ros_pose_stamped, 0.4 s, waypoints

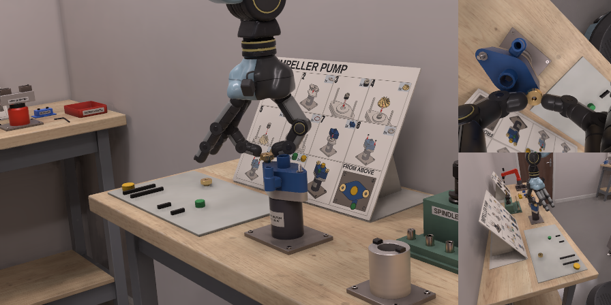R 671 -409 997, 0 0 -100, -80 61 0, 18, tips 0 -22 158, 30 115 165, 0 19 160, -30 114 166. Base. Camera 226 -1652 1334, 28 93 -24, 95 -31 -8
pose: {position: {x: 0.6706, y: -0.4089, z: 0.9971}, orientation: {x: -0.444, y: 0.896, z: -0.001, w: 0.001}}
gripper: {position: 0.0178}
thumb: {thumb_x: 0.0000, thumb_y: -0.0219, thumb_z: 0.1577}
index: {index_x: 0.0303, index_y: 0.1145, index_z: 0.1654}
middle: {middle_x: 0.0000, middle_y: 0.0191, middle_z: 0.1597}
ring: {ring_x: -0.0303, ring_y: 0.1136, ring_z: 0.1664}
base: {forward: 0.0000, left: 0.0000, turn_left: 0.000}

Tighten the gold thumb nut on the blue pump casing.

pose: {position: {x: 0.6704, y: -0.4092, z: 0.9958}, orientation: {x: -0.452, y: 0.892, z: -0.001, w: 0.001}}
gripper: {position: 0.0243}
thumb: {thumb_x: 0.0000, thumb_y: -0.0258, thumb_z: 0.1577}
index: {index_x: 0.0303, index_y: 0.1144, index_z: 0.1655}
middle: {middle_x: 0.0000, middle_y: 0.0228, middle_z: 0.1593}
ring: {ring_x: -0.0303, ring_y: 0.1142, ring_z: 0.1664}
base: {forward: 0.0004, left: 0.0000, turn_left: 0.000}
